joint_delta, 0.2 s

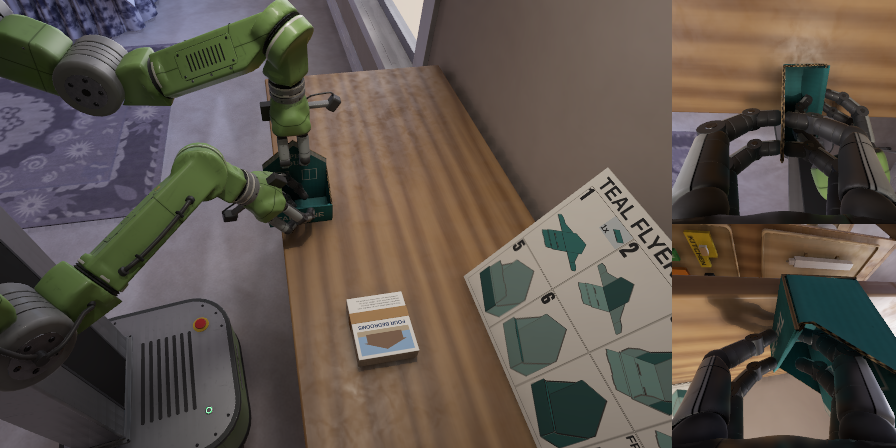R joints -41 -17 17 100 142 74 112, 463 40 780, 63 18 -75, -8 98 18, 20, tips 19 -15 144, 18 21 148, -18 21 142, -18 -16 144. L joints -15 -19 72 57 124 140 -137, 468 98 864, 1 3 -100, -13 -99 -3, 0, tips 17 6 129, 18 -9 129, -18 -9 129, -18 6 127. Torso joints 694. Base. Camera 369 -501 1406, 19 60 -78, 96 -29 1

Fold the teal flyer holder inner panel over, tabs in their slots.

R485501502498460498485485t500502499i500492498m500500500r500507497 L501501492501507494501500t501486489i501520487m501519490r501481483 B500500500
